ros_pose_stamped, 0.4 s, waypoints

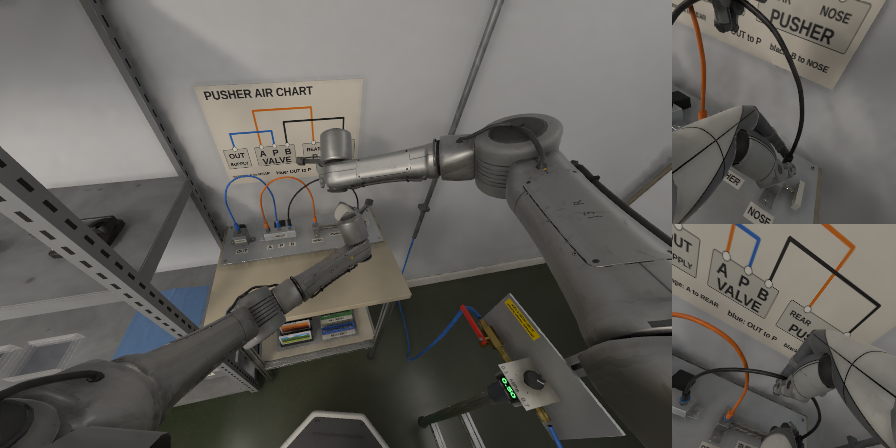R 780 84 239, 13 10 -99, 98 15 14, 0, tips 17 44 135, 18 55 135, 7 48 67, -11 46 60. L 804 -42 91, 63 -50 -60, -61 -79 2, 1, tips 16 -37 134, 18 -62 136, 7 -47 71, -11 -45 64. Base. Head 3 44. Camera 139 4 669, 71 4 -70, 5 -100 0
right_pose: {position: {x: 0.7796, y: 0.0835, z: 0.2391}, orientation: {x: 0.647, y: 0.758, z: 0.079, w: 0.017}}
right_gripper: {position: 0.0000}
right_thumb: {thumb_x: 0.0174, thumb_y: 0.0441, thumb_z: 0.1353}
right_index: {index_x: 0.0180, index_y: 0.0549, index_z: 0.1355}
right_middle: {middle_x: 0.0066, middle_y: 0.0483, middle_z: 0.0675}
right_ring: {ring_x: -0.0108, ring_y: 0.0462, ring_z: 0.0601}
left_pose: {position: {x: 0.8041, y: -0.0420, z: 0.0911}, orientation: {x: 0.847, y: -0.286, z: 0.421, w: 0.154}}
left_gripper: {position: 0.0013}
left_thumb: {thumb_x: 0.0163, thumb_y: -0.0370, thumb_z: 0.1342}
left_index: {index_x: 0.0176, index_y: -0.0619, index_z: 0.1356}
left_middle: {middle_x: 0.0074, middle_y: -0.0472, middle_z: 0.0712}
left_ring: {ring_x: -0.0108, ring_y: -0.0455, ring_z: 0.0637}
base: {forward: 0.0000, left: 0.0000, turn_left: 0.000}
head: {pan: 0.054, tilt: 0.769}

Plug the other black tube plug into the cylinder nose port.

right_pose: {position: {x: 0.7798, y: 0.0826, z: 0.2351}, orientation: {x: 0.647, y: 0.757, z: 0.085, w: 0.011}}
right_thumb: {thumb_x: 0.0192, thumb_y: 0.0588, thumb_z: 0.1301}
right_index: {index_x: 0.0211, index_y: 0.0408, index_z: 0.1308}
right_middle: {middle_x: 0.0066, middle_y: 0.0483, middle_z: 0.0674}
right_ring: {ring_x: -0.0108, ring_y: 0.0463, ring_z: 0.0601}
left_pose: {position: {x: 0.8042, y: -0.0428, z: 0.0884}, orientation: {x: 0.851, y: -0.292, z: 0.413, w: 0.142}}
left_gripper: {position: 0.0000}
left_thumb: {thumb_x: 0.0164, thumb_y: -0.0419, thumb_z: 0.1324}
left_index: {index_x: 0.0182, index_y: -0.0567, index_z: 0.1338}
left_middle: {middle_x: 0.0074, middle_y: -0.0472, middle_z: 0.0711}
left_ring: {ring_x: -0.0108, ring_y: -0.0453, ring_z: 0.0635}
base: {forward: 0.0001, left: 0.0000, turn_left: 0.000}
